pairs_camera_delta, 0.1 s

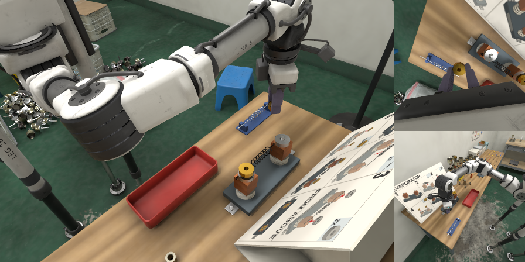R 180 -64 622, 10 70 70, -1 71 -71, 27. Camera 527, -10 -71 -70

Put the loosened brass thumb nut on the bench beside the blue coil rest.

position x=+0 y=-3 z=+14 rotation rx=+1.0 ry=+6.7 rz=+6.6 grip=-9
